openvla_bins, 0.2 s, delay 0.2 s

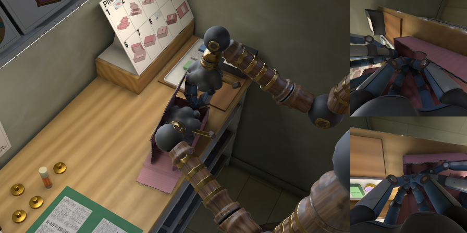R 77 -52 1481, -18 66 73, -91 17 -38, 0, tips 0 -7 178, 10 2 179, 2 11 181, -8 3 179. L 45 2 1471, 22 -21 95, 53 84 7, 0, tips 0 8 179, 10 -1 181, -1 -8 180, -11 1 180. Base. Camera 1983, 4 -64 -77

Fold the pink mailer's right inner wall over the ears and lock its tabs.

127 128 128 128 128 128 0 128 128 128 128 128 128 128 128 128 128 128 128 128 128 132 129 128 129 0 128 128 128 128 128 128 128 128 128 128 128 128 128 128 128
